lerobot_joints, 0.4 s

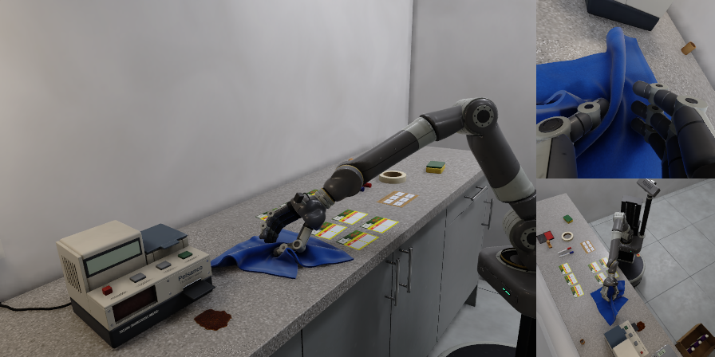R joints 20 22 24 97 -1 10 46, 822 23 35, 80 12 -58, 41 -82 39, 30, tips 0 -35 175, 30 18 178, 0 18 178, -30 20 178. Torso joints 523. Camera 849 1053 545, -2 -95 -30, -100 4 -6
{"j1.pos": 19.9, "j2.pos": 22.4, "j3.pos": 23.5, "j4.pos": 97.1, "j5.pos": -1.2, "j6.pos": 9.9, "j7.pos": 46.4, "grip.pos": 20, "thumb_x.pos": 0.0, "thumb_y.pos": -35.3, "thumb_z.pos": 175.3, "index_x.pos": 30.3, "index_y.pos": 18.1, "index_z.pos": 178.0, "middle_x.pos": 0.0, "middle_y.pos": 18.1, "middle_z.pos": 178.0, "ring_x.pos": -30.3, "ring_y.pos": 20.0, "ring_z.pos": 178.2, "t1.pos": 523.4}

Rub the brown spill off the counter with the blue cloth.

{"j1.pos": 19.5, "j2.pos": 22.7, "j3.pos": 22.9, "j4.pos": 97.1, "j5.pos": -3.1, "j6.pos": 9.8, "j7.pos": 44.5, "grip.pos": 6, "thumb_x.pos": 0.0, "thumb_y.pos": -16.7, "thumb_z.pos": 175.7, "index_x.pos": 30.3, "index_y.pos": 13.1, "index_z.pos": 178.0, "middle_x.pos": 0.0, "middle_y.pos": 13.1, "middle_z.pos": 178.0, "ring_x.pos": -30.3, "ring_y.pos": 13.0, "ring_z.pos": 177.4, "t1.pos": 523.2}
